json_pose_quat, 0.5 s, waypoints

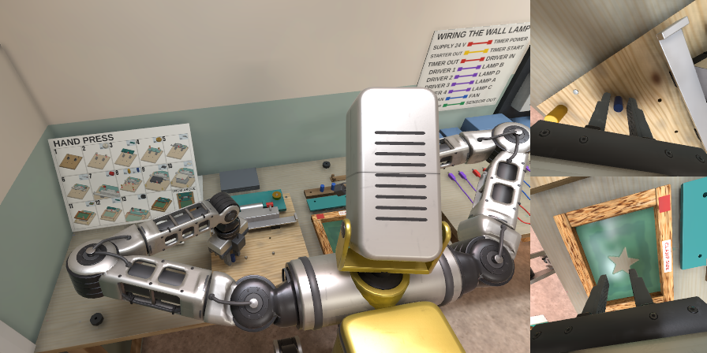R 301 -122 93, 0 0 -100, 100 0 0, 34. L 297 259 37, 0 0 -100, 70 -71 0, 28. Base. Camera -216 229 814, 72 -10 -68, -17 -99 -3
{"right": {"position": [0.301, -0.122, 0.093], "rotation": [0.001, -0.707, -0.707, 0.000], "gripper": 0.034}, "left": {"position": [0.297, 0.259, 0.037], "rotation": [0.000, -0.925, -0.381, 0.000], "gripper": 0.028}, "base": [0.000, 0.000, 0.000]}

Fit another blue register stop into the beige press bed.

{"left": {"position": [0.322, 0.221, 0.088], "rotation": [0.000, -0.934, -0.358, -0.001]}}
